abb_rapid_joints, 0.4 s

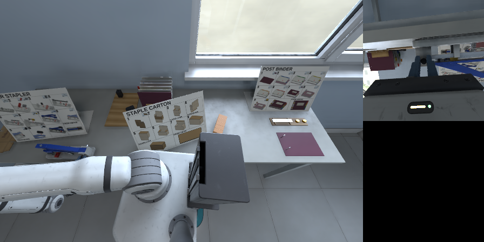R joints -15 63 113 -77 71 -4, 494 -92 50, 6 -94 -35, 100 6 0, 14. Torso joints 556. Base. Head -85 58. Camera -70 81 793, 5 -53 -85, -100 -9 0
MoveAbsJ [-15.5,62.9,113.2,-76.8,70.6,-3.9], vmax, fine, tool0;
g_MoveTo 14.0;
Set_torso [556.1];
Set_base [0.0,0.0,0.0];
Set_head [-85.0,57.9];

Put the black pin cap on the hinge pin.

MoveAbsJ [-15.1,62.9,113.3,-77.2,70.5,-3.8], vmax, fine, tool0;
g_MoveTo 8.7;
Set_base [-0.1,0.0,0.0];
